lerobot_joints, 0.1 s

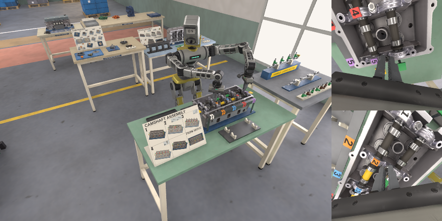R joints 94 8 -87 50 -90 96 -99, 573 -69 191, 0 0 -100, -62 -78 0, 9. L joints 111 36 -118 73 -69 81 100, 541 250 188, 0 0 -100, -93 37 0, 9. Torso joints 409. Base. Camera 1554 -848 1042, -73 27 -62, 37 93 -3
{"right_j1.pos": 93.8, "right_j2.pos": 8.2, "right_j3.pos": -86.6, "right_j4.pos": 50.0, "right_j5.pos": -89.6, "right_j6.pos": 95.6, "right_j7.pos": -99.4, "right_grip.pos": 8, "left_j1.pos": 111.3, "left_j2.pos": 36.1, "left_j3.pos": -118.0, "left_j4.pos": 73.3, "left_j5.pos": -68.9, "left_j6.pos": 81.1, "left_j7.pos": 99.6, "left_grip.pos": 8, "t1.pos": 409.3, "forward.pos": 0.0, "left.pos": 0.0, "turn_left.pos": 0.0}

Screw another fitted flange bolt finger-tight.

{"right_j1.pos": 93.9, "right_j2.pos": 8.1, "right_j3.pos": -86.6, "right_j4.pos": 49.7, "right_j5.pos": -89.5, "right_j6.pos": 95.6, "right_j7.pos": -70.5, "right_grip.pos": 0, "left_j1.pos": 109.4, "left_j2.pos": 36.7, "left_j3.pos": -114.7, "left_j4.pos": 72.9, "left_j5.pos": -71.2, "left_j6.pos": 82.7, "left_j7.pos": 70.8, "left_grip.pos": 0, "t1.pos": 409.4, "forward.pos": 0.0, "left.pos": 0.0, "turn_left.pos": 0.0}
